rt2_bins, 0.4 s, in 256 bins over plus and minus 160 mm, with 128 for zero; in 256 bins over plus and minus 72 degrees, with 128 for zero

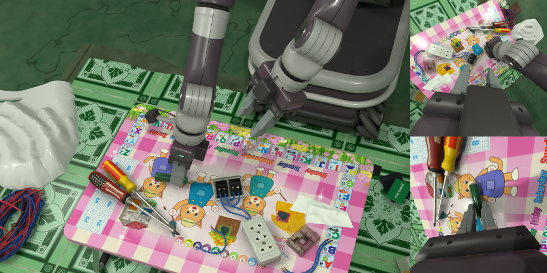R 639 -204 276, 24 -19 -95, -97 -11 -22, 17. L 613 -39 496, 21 -46 -86, -66 -72 23, 40. Camera 1347 201 1429, -56 -26 -78, -34 94 -7

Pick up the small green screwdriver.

0 127 134 178 122 117 148 231 128 128 128 135 117 106 146
